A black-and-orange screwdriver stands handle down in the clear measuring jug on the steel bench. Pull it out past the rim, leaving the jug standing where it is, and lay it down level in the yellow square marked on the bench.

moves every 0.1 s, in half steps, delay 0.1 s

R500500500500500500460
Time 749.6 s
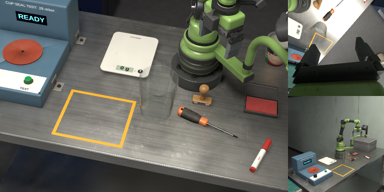C545 R556697489500600500554500416094

R496508500500504500500
R487518499503510501500
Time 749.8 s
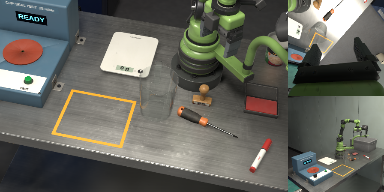C545 R556697489500600500554500416064

R474538500504520505500
R461558501508532508500
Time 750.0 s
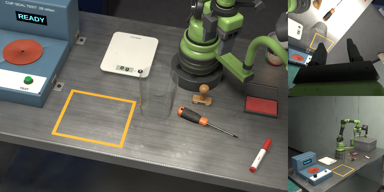C545 R555700489500600501550501413054

R456574504508540509500
R457582507508546509500
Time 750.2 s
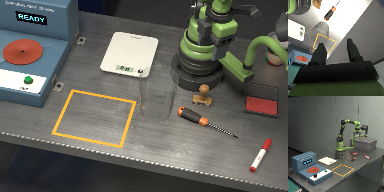C545 R551705489497600504540504409054

R467588510509548511500
R479592513509548511500
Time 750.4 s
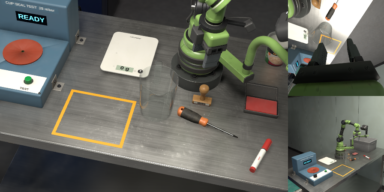C545 R547714490495600508524509403054

R494598516508548514500
R505604517506548515500
